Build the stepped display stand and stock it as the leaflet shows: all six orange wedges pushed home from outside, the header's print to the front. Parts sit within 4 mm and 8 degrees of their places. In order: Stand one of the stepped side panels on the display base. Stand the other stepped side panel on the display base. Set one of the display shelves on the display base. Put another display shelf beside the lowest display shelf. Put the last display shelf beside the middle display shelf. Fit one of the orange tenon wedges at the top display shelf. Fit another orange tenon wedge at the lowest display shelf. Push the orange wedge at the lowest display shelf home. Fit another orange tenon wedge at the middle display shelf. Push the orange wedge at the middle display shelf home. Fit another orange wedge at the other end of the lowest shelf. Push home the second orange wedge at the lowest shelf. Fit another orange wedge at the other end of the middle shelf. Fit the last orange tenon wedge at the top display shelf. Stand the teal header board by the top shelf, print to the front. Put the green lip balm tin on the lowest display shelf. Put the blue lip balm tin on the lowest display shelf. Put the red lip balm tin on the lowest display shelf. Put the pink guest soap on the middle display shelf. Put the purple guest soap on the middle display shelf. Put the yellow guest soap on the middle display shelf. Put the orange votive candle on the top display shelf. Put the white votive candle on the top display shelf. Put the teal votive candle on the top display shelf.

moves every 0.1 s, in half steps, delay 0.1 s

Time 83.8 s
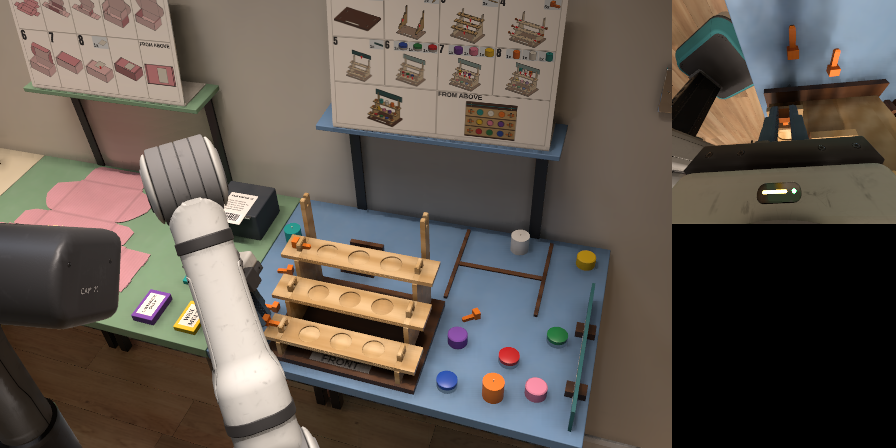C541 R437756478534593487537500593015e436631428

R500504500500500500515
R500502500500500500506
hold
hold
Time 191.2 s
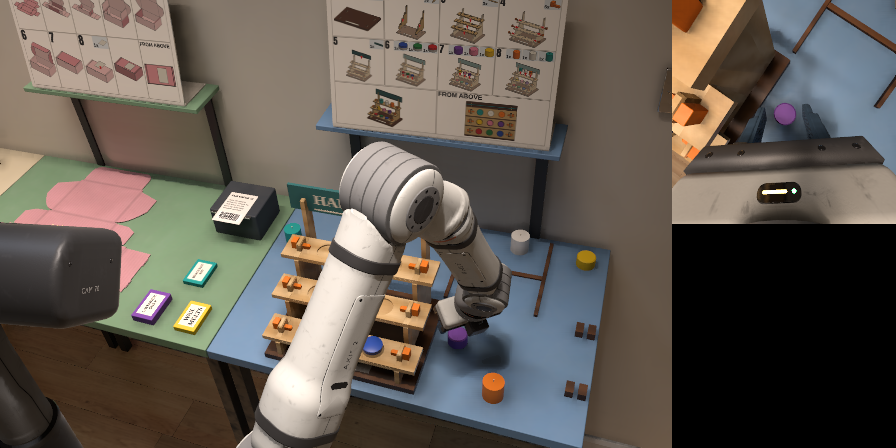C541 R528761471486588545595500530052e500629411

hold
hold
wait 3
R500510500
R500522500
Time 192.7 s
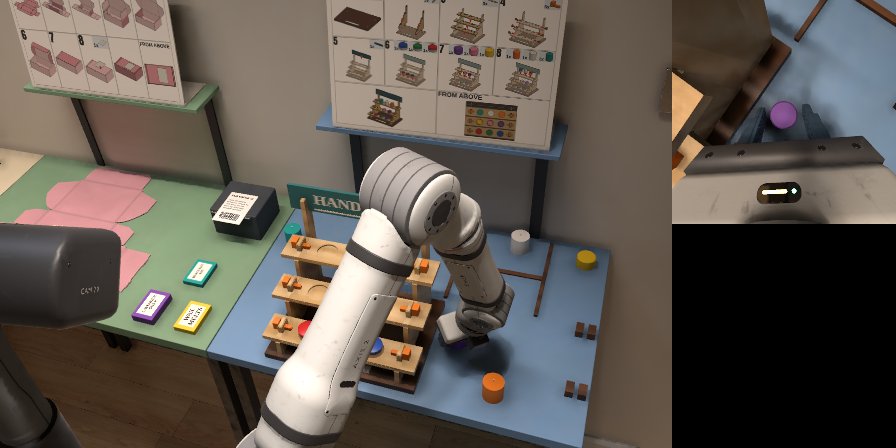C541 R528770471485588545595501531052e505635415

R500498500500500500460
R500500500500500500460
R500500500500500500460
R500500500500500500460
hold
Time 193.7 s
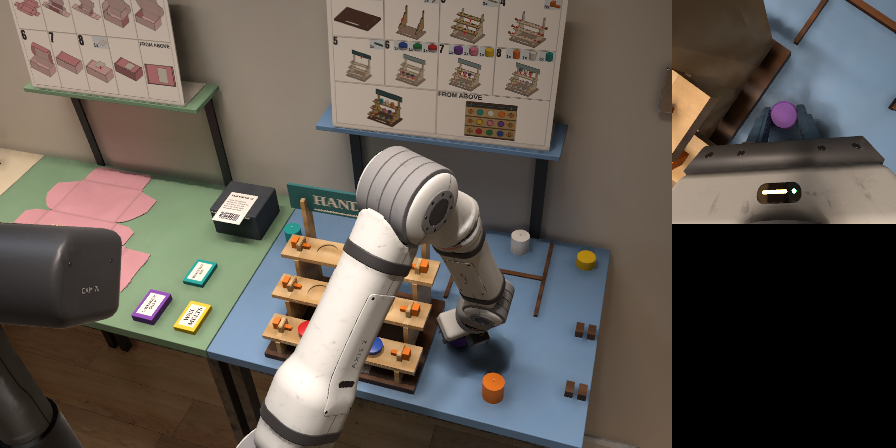C541 R528767471485588545595500531037e504633414

R501466498
R500476500
R502488501
hold
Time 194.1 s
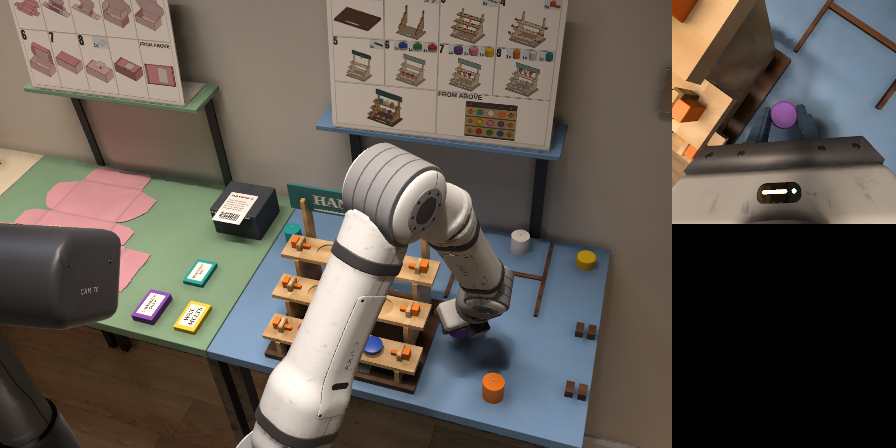C541 R528761470485588545595500531037e501629411

R500500500
hold
hold
R502478496500510500500
R501456489498522499500
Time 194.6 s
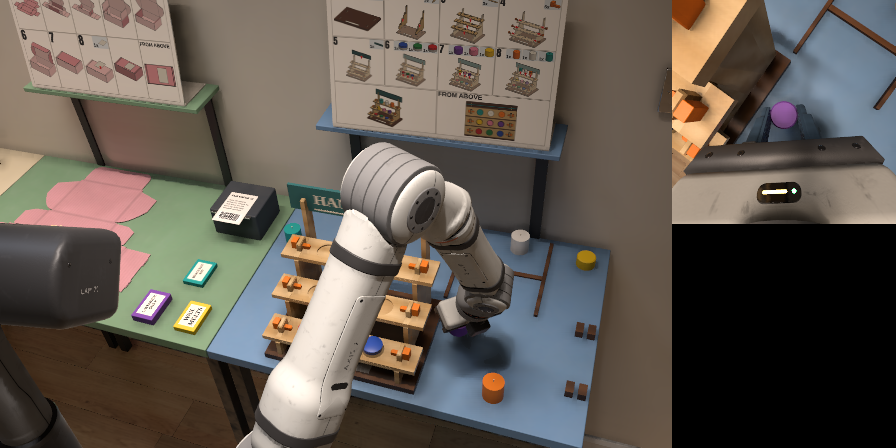C541 R528760470485588545595501531037e500629411

R492426479495536497500
R480412471494544499500
R464408473494550499500
R448416478496552500500
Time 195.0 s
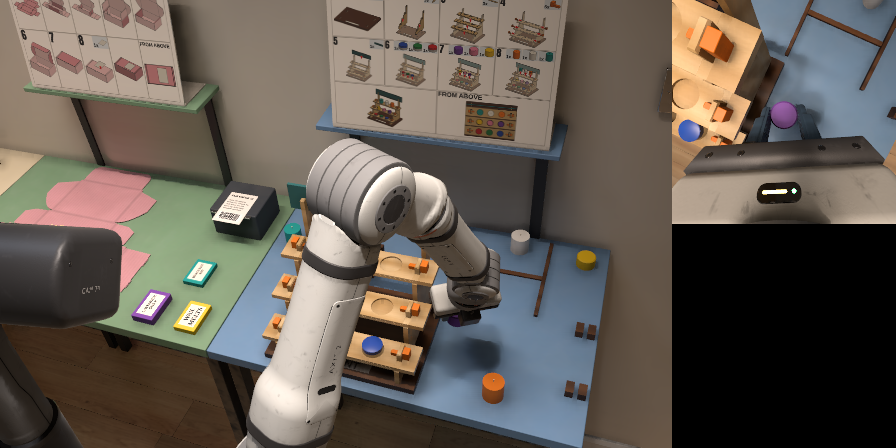C541 R527747467495589544600500509037e489620402

R440440492497546501500
R439464503497540501500
R442480511497536501500
R445490514499532502500
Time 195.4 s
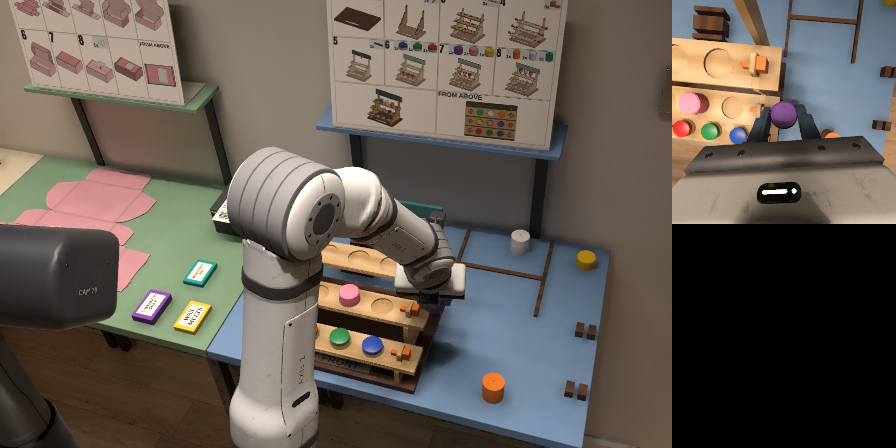C541 R516735464510590541597500478037e472613390

R449500516499528502500
R452508518499526502500
R452510522500526500500
R456512519502526501500
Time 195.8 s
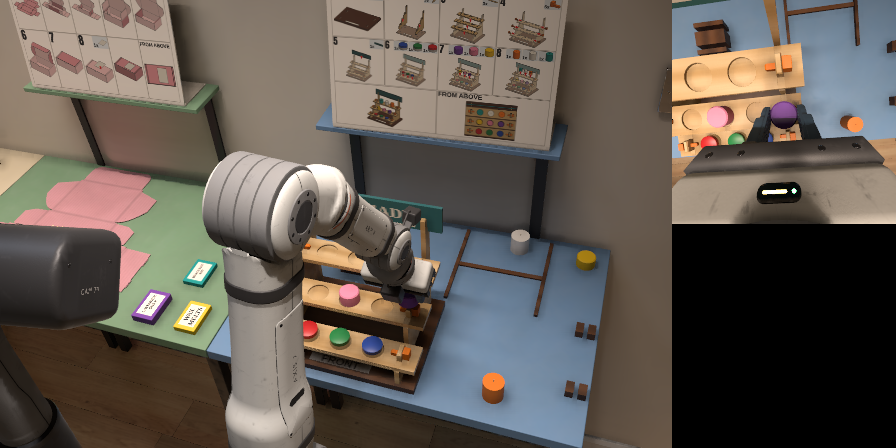C541 R505734467517591538591500458037e466612389

R464518516504526500500
R469522514504526500500
R470522513505524498500
R480518511504522495500
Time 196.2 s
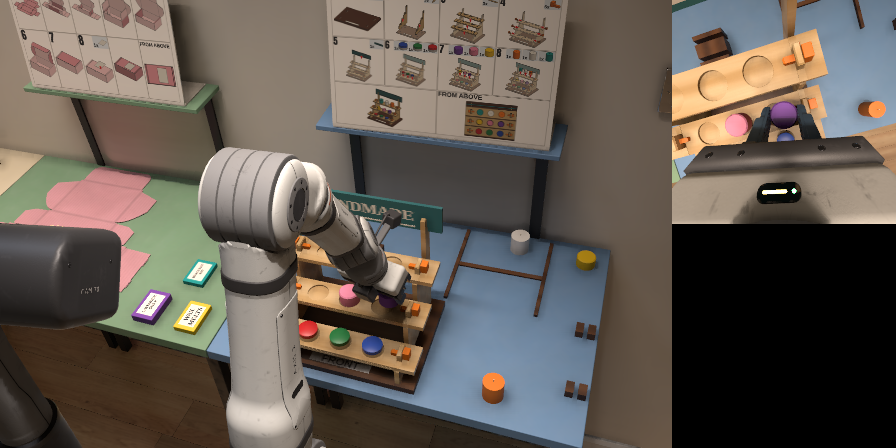C541 R497738471524590536582500443037e464613394

R491514505506518496500
R498508504
R500502500503504499500
hold
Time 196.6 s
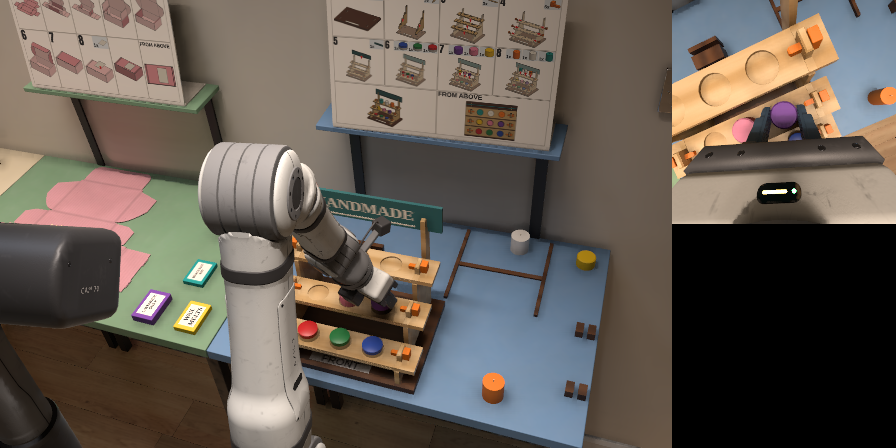C541 R494741472530588535575501434037e463614398

hold
hold
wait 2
R500506500
R500512500
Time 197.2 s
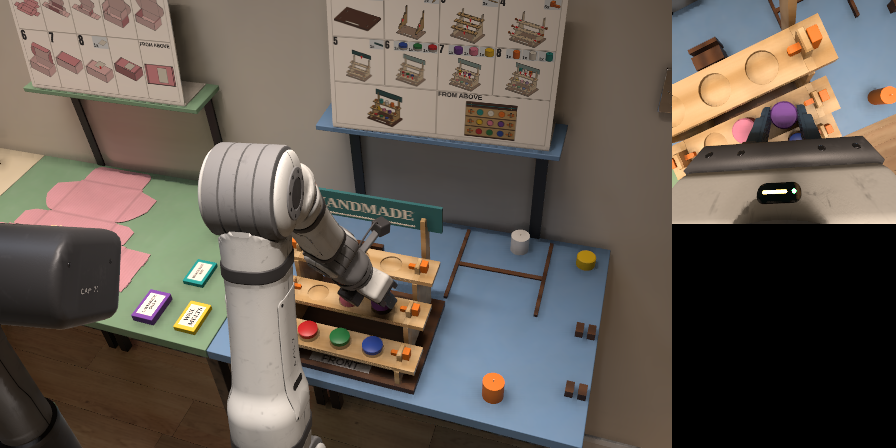C541 R494740472531588536575501434037e463614398

R500516500
R500514500500500500515
R500508500500500500510
hold
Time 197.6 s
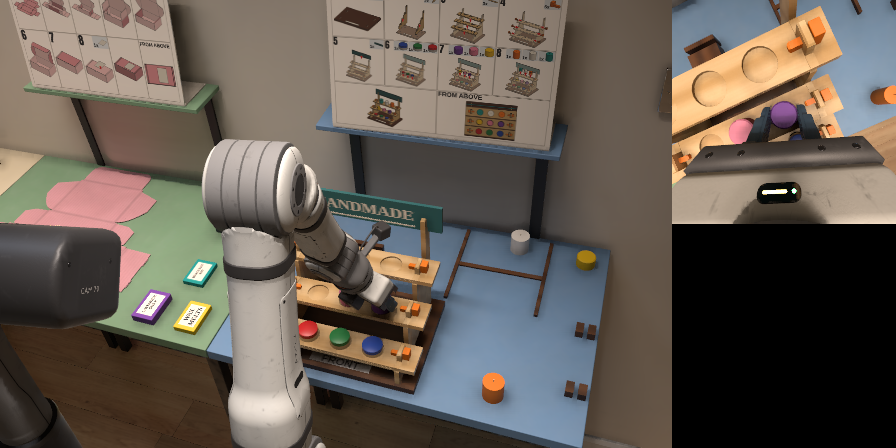C541 R495743472531588535575500434037e464615400

hold
hold
hold
R500480500
R503460499
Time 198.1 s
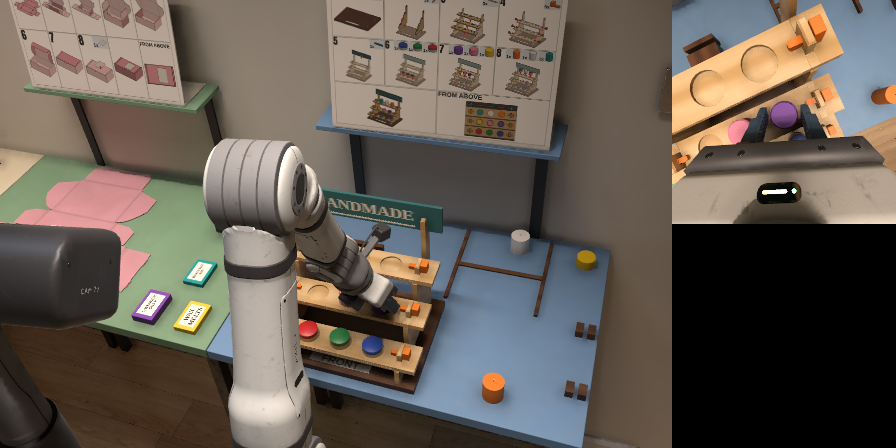C541 R495744472531588536575500433047e464615401

R513448500497494501500
R527452499495486502500
R550452501496484505500
R573448503497486503500
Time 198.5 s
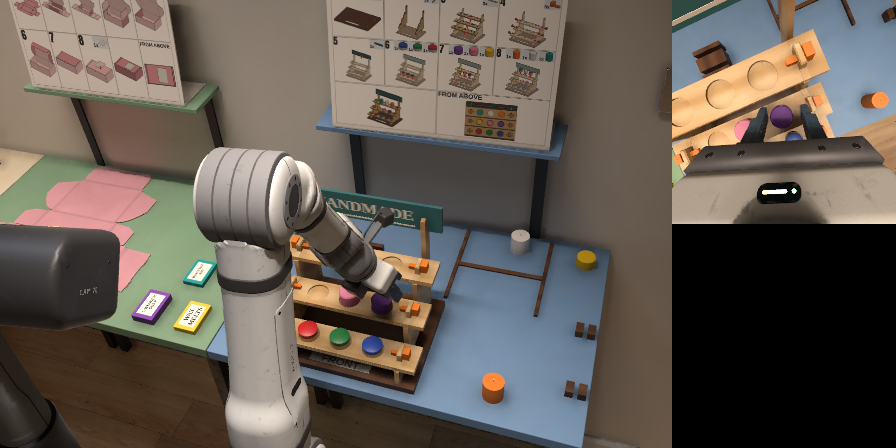C541 R497735472529589535577500437047e463613393

R594450506497488501500
R607460512497490501505
R613478517497490501500
R615494522497490501500
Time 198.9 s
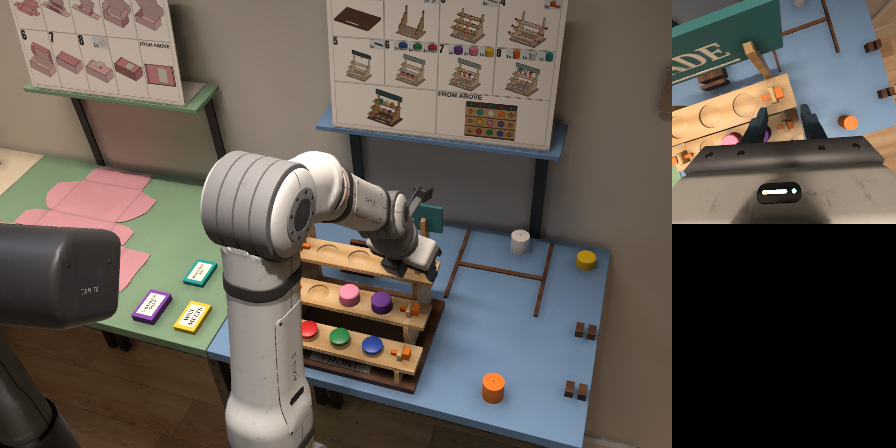C541 R514725473524590536582500443047e467612390

R613512528497488501500
R609524535497488501500
R606534542497488501500
R599542548496488500500
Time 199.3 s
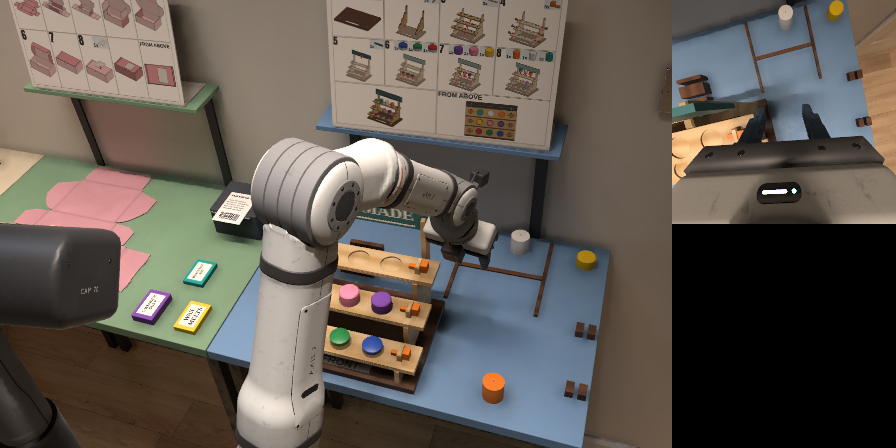C541 R537727479520591536587501450052e480617400

R595548552496490500500
R592552553496492500500
R595552552
R595550552498496499500
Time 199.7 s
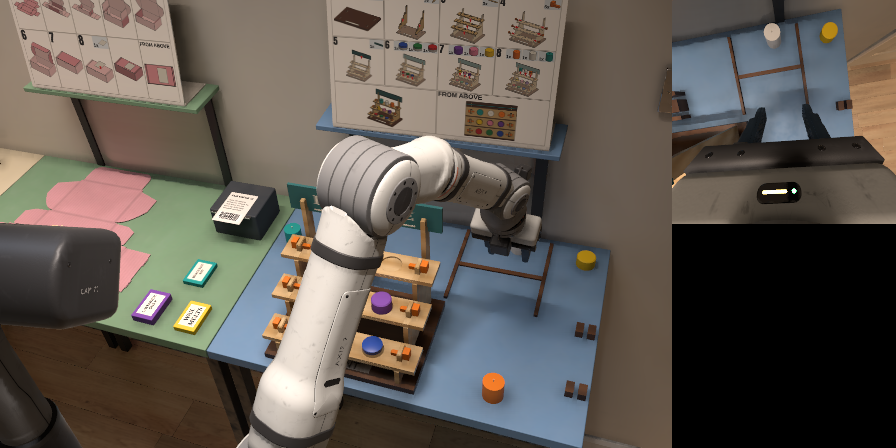C541 R557736489516592534590500456052e496628413

R595550552500496500500
R592550553
R593552552500498500500
R595552552498498499500
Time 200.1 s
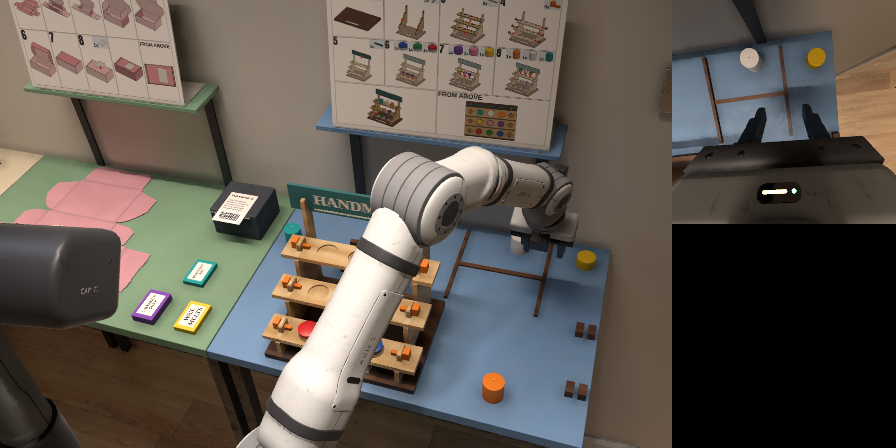C541 R576746500515593534591501459052e510644424

R591554551498496499500
R588552549498496499500
R568544538498496499500
R548536529498496499500
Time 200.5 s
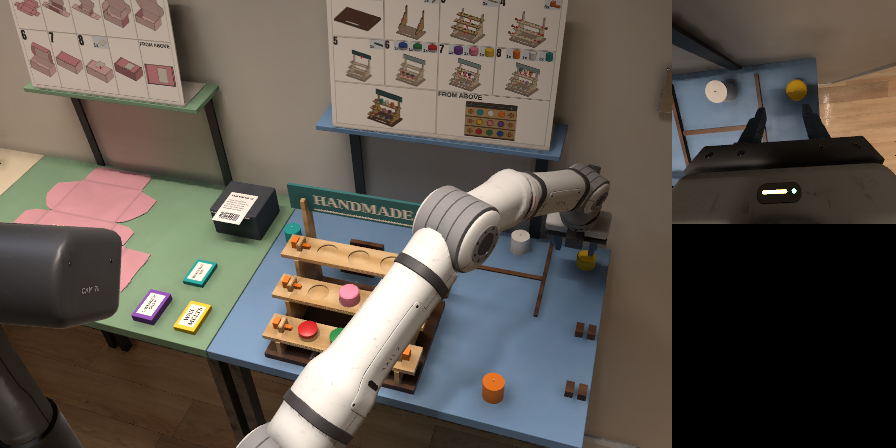C541 R594757510513594533592501461052e523667432

R527522519500498500500
hold
hold
hold
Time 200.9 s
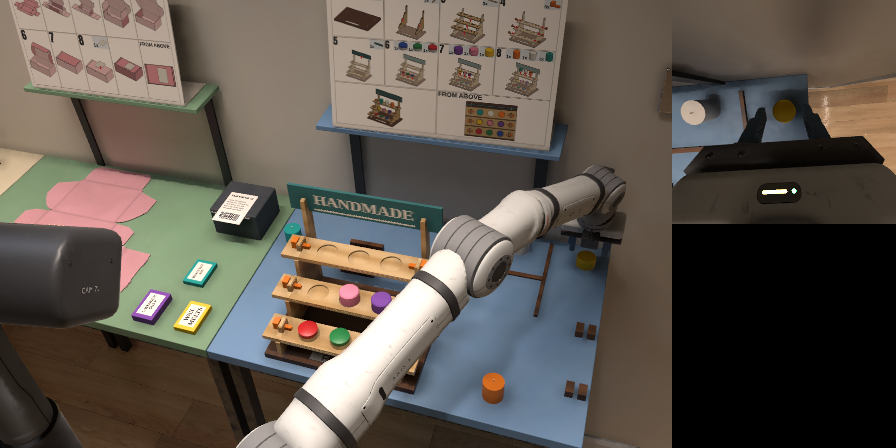C541 R601762514512594532593501463052e528682435

hold
hold
hold
R500510500
R500522500
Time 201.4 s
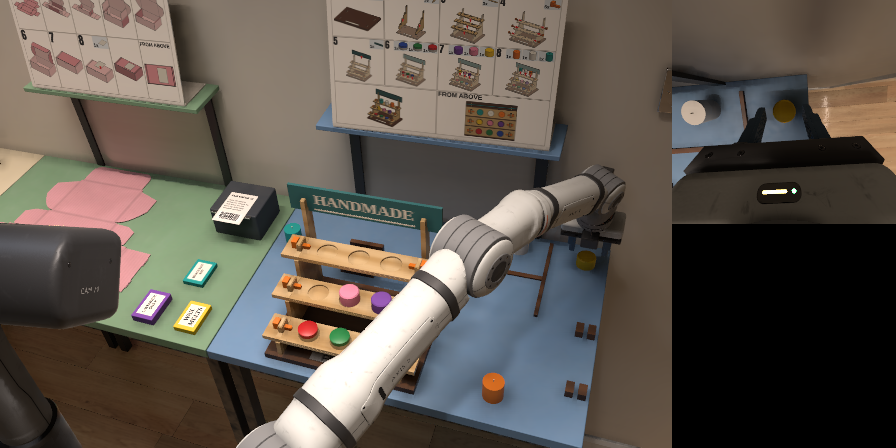C541 R601762514513594532593500462052e527681435

R500534500
R499534502
R498528499
R500520500
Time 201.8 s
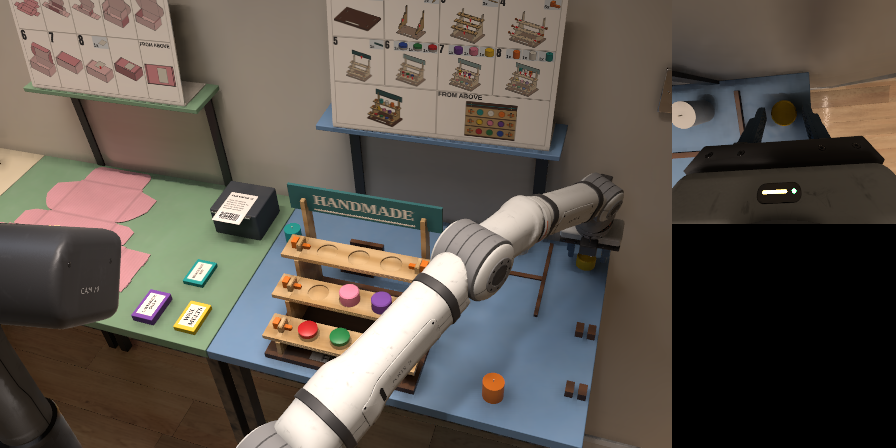C541 R601767514513594532593500462052e528684436

R500508500
hold
hold
R498500499500500500460
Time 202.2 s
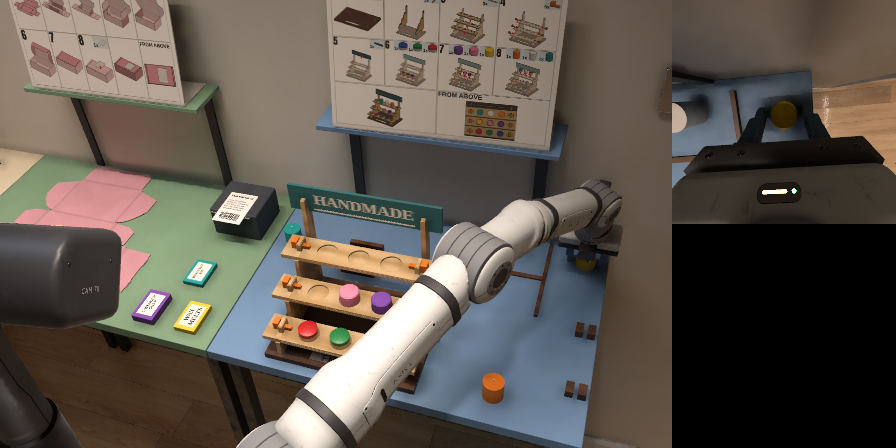C541 R601770514513594532593500462052e528686436

R500500500500500500460
R500500500500500500460
R500498500500500500460
R501500498500500500462
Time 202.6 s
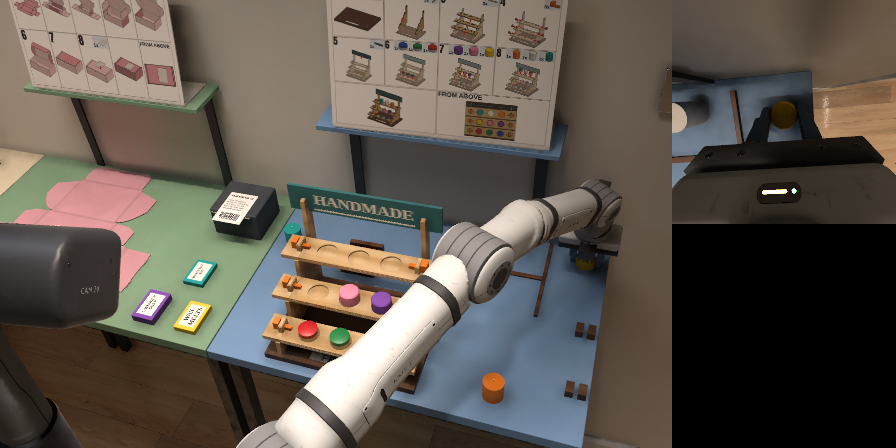C541 R601770514513594532593500462037e528686436

hold
R500492500
R500480500
R500466500
R500458500
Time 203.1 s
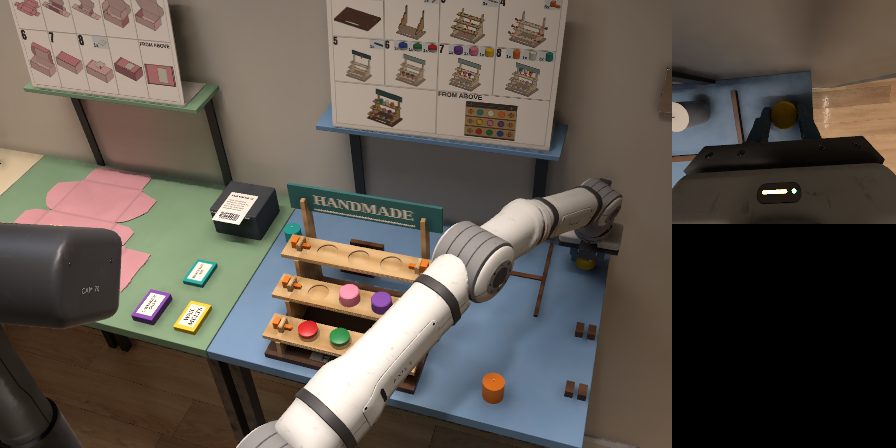C541 R601769514513594532593500462037e528685436

R500462500
R500470500
R500482500
hold
